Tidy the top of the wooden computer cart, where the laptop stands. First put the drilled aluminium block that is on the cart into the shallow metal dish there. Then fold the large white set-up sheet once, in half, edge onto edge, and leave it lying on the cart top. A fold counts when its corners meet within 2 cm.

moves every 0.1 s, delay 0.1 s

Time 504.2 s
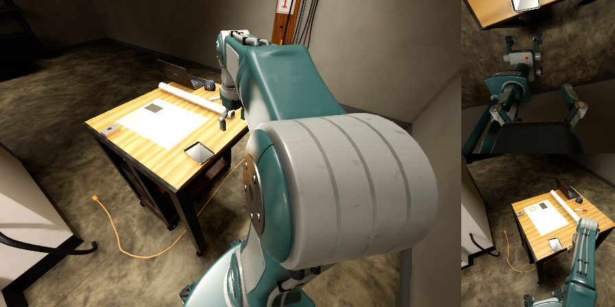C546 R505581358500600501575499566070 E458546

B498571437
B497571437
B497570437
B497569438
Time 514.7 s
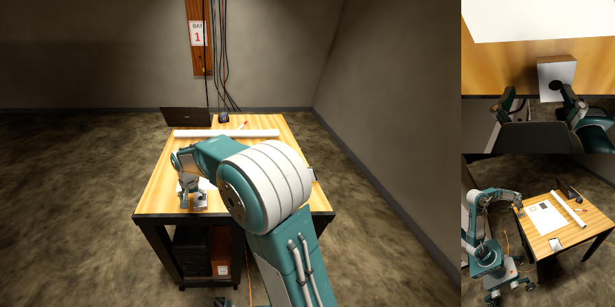C539 R468640352501600500600499507070 E499539

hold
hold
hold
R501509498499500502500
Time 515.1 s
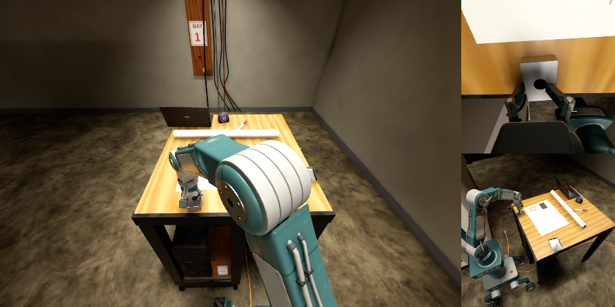C539 R468640353501600500600499507033 E499539

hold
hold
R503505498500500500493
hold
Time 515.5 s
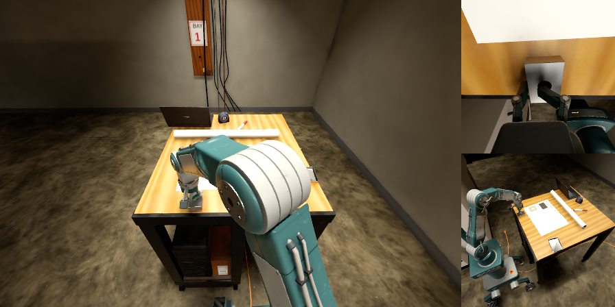C539 R468641353500600500600500507029 E499539

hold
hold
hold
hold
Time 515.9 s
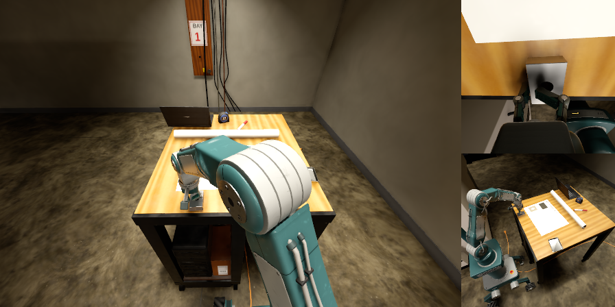C539 R468641352499600500600501507025 E499539

R502491499500500499508
R503480499500500499515
R503473501
R505473502500499500529
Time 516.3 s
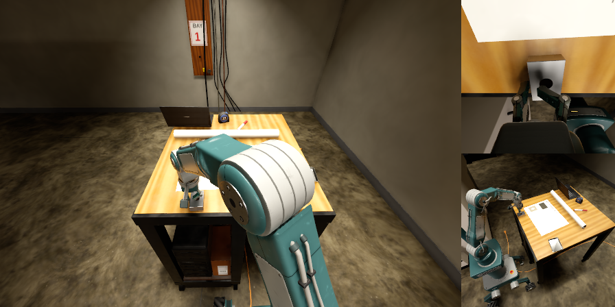C539 R469636352500600500600500507043 E499539

R506475503
R507478503
R505487502
hold
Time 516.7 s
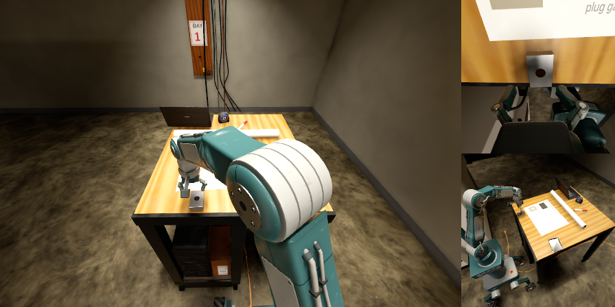C539 R471627354500600500600500508069 E499539

hold
hold
R503509499
R504519500
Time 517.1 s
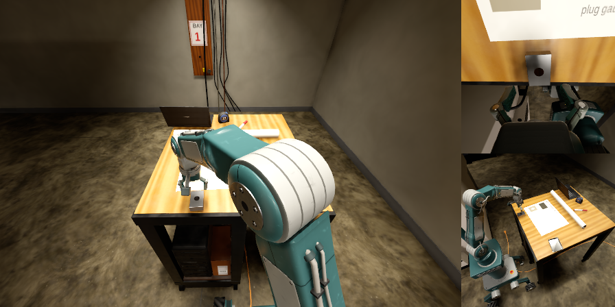C539 R471628354500600500600500508070 E499539

R504525500500501500500
R503523499
R502521499
R501517499
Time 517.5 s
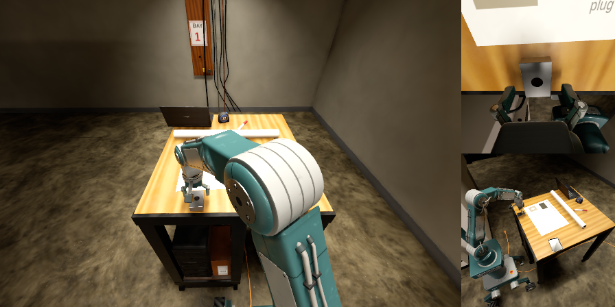C539 R472638354500600500600500507070 E499539

R501509499
hold
hold
R501498499500500500462
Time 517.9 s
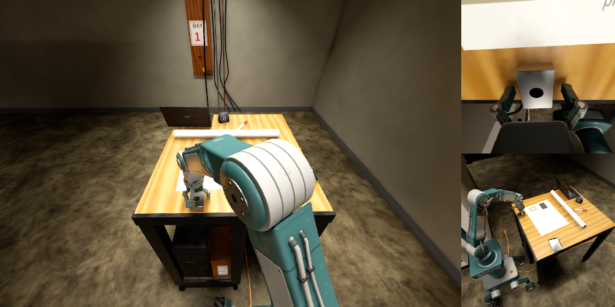C539 R472642354500600500600500507070 E499539

hold
hold
hold
hold
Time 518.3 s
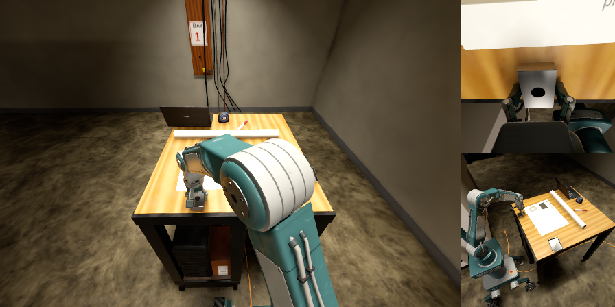C539 R472642354500600500600500507050 E499539

hold
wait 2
R505487501
R511476503500499500500
R524474507500494501500
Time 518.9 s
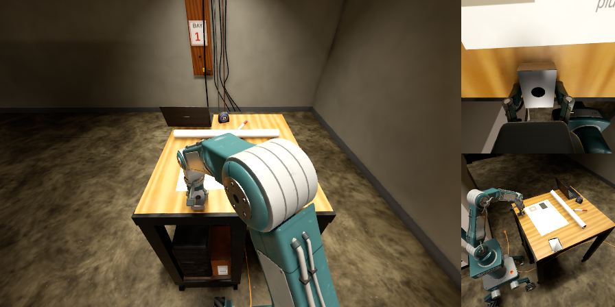C539 R474637355500600500600500508049 E499539

R536481511500488501500
R545489514500483500500
R549495515500481500500
R550497515500481500500
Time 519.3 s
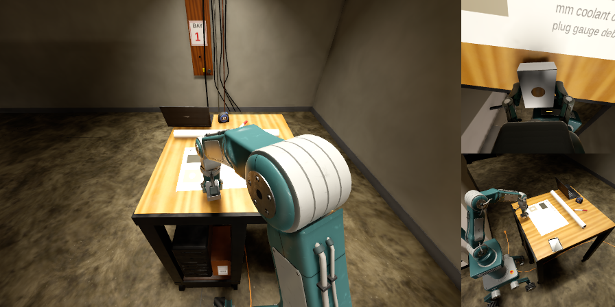C539 R494633361500600500594501533049 E499539

R551497515500481500500
R551497515500480500500
R550497516501480500500
R550497516501481500500
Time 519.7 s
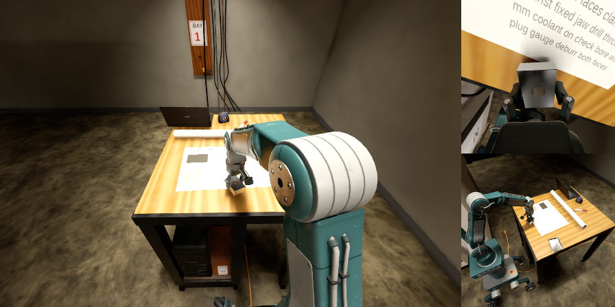C539 R515632368499600500581501559049 E499539

R550497515500481499500
R550497515500481499500
R551497516501480500500
R550498516501481500500
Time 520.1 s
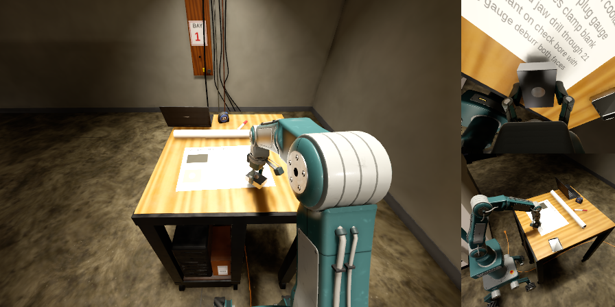C539 R534632374500600500564500577049 E499539

R550498516500481500500
R550497515500481500500
R550497516501480500500
R550497516501480500500
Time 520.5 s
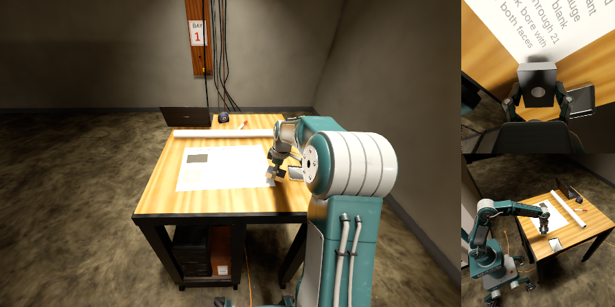C539 R558632382500600500535500594049 E499539

R550498516500481500500
R548499515500483500500
R545501514501486499500
R535502510501492499500
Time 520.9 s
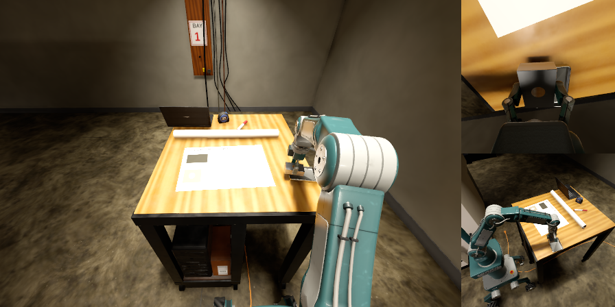C539 R578632388500600500513500599049 E499539

R526503507
R513501504
R504499501
hold
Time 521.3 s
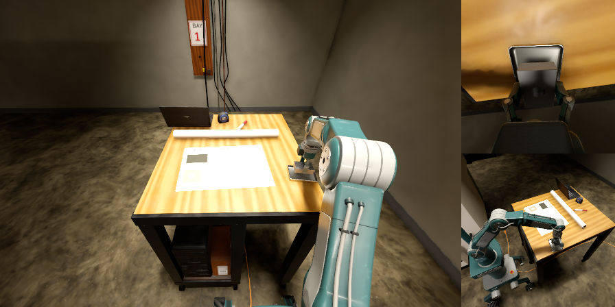C539 R583634390500600500512500599049 E499539

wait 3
R499498499
R498498499
hold
hold
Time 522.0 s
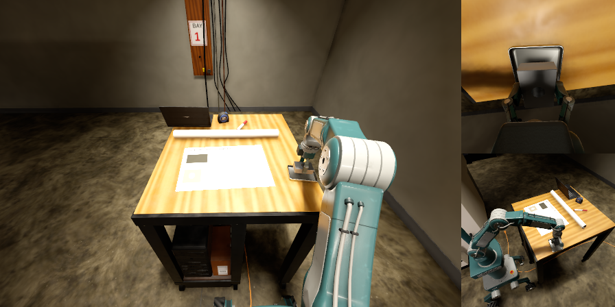C539 R582634390500600500513500599049 E499539

hold
R500505498
R500512497
R500515497
R501513497500500500511
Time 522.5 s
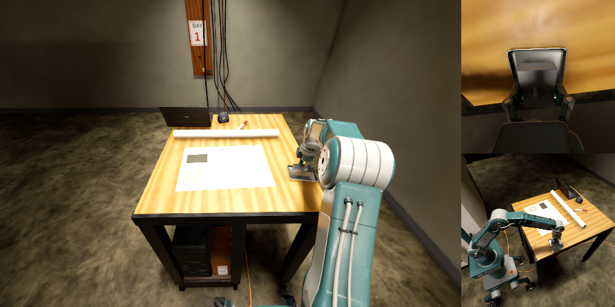C539 R582639389500600500513500599049 E499539

R501507498
R500501499
hold
hold
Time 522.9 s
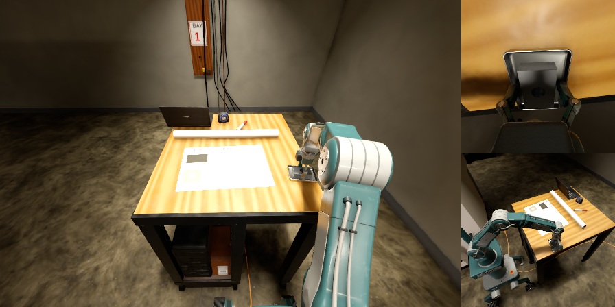C539 R582641389500600500513500599060 E499539

hold
R500486499
R500472499
R496463500
R491463501500501500500
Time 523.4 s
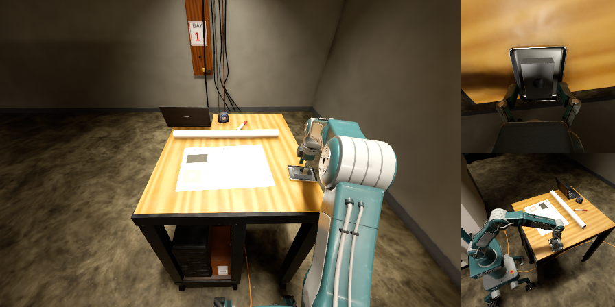C539 R581630390500600500513500599060 E499539

R481471503500508500500
R471483505500515500503
R463494506500519500500
R459498506500519500500
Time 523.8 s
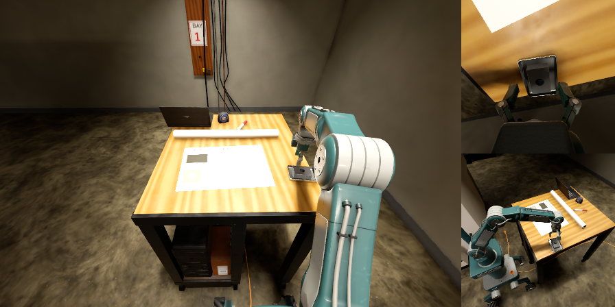C539 R568624392500600500534500594063 E499539

R457500507500519500500
R458499507500519500500
R457499507500520500500
R458499507500520500500
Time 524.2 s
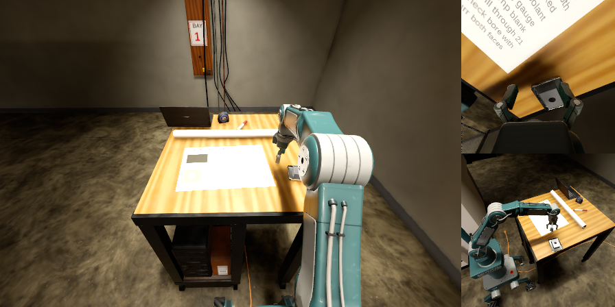C539 R552624395501600500557500582063 E499539

R458500507500519501503
R458500507500519501500
R457500507500519500500
R458500507500519500500
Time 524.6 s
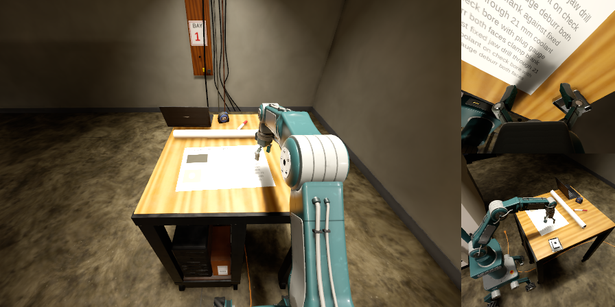C539 R534624399500600500578500563066 E499539

R459500507500519500500
R459499507500519500500
R458500507500520500500
R459500507500520500503
